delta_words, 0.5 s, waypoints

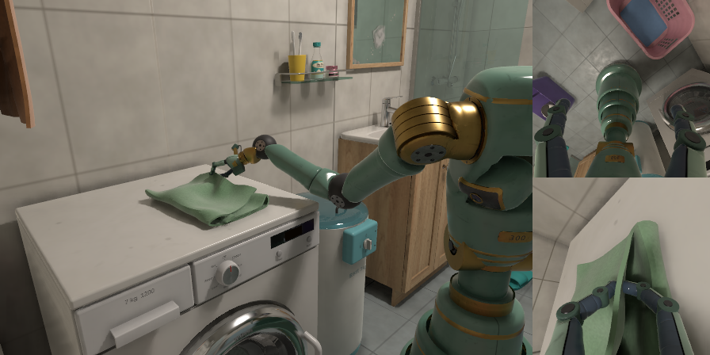R -160 302 1000, -86 47 18, 48 68 55, 0, tips 0 -7 94, 0 4 93. L 415 182 324, 0 100 0, -100 0 7, 83, tips 0 50 96, 0 -49 97. Camera 1204, -1 30 95, 100 3 0

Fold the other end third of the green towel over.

R right 8 up 12 away 1 tipaway 0 open 32t500485503i500518503 L right 0 tipaway 0
